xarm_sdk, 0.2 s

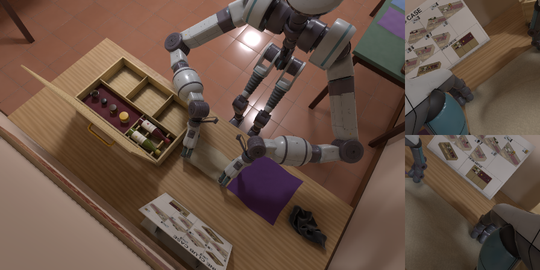R 716 -104 841, 1 1 -100, 97 23 1, 78, tips 21 8 154, 30 107 155, 6 107 155. L 711 147 841, 2 0 -100, -100 9 -2, 93, tips 21 -2 153, 30 -115 155, 6 -115 154. Base. Camera 1156 166 2197, -36 -18 -91, -59 80 8
right.set_servo_cartesian([715.8, -103.8, 841.1, 179.4, -0.2, 103.2])
right.set_gripper_position(558)
right.move_thumb(21.0, 8.0, 153.7)
right.move_index(29.9, 106.5, 154.8)
right.move_middle(5.9, 106.6, 154.7)
left.set_servo_cartesian([711.0, 146.6, 840.5, -178.9, 0.0, -95.0])
left.set_gripper_position(667)
left.move_thumb(21.4, -1.5, 152.7)
left.move_index(30.0, -115.0, 154.5)
left.move_middle(5.5, -115.5, 154.3)
base.move(0.0, 0.0, 0.0)

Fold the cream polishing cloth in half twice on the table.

right.set_servo_cartesian([718.1, -104.9, 837.7, 179.0, -0.1, 103.3])
right.set_gripper_position(668)
right.move_thumb(20.3, -0.2, 153.1)
right.move_index(30.0, 112.6, 154.3)
right.move_middle(5.8, 113.9, 154.2)
left.set_servo_cartesian([711.2, 146.6, 838.8, -178.9, 0.0, -95.1])
left.set_gripper_position(736)
left.move_thumb(21.4, 4.5, 151.7)
left.move_index(30.6, -119.9, 153.1)
left.move_middle(5.5, -115.6, 154.4)
base.move(0.0, -0.2, 0.0)
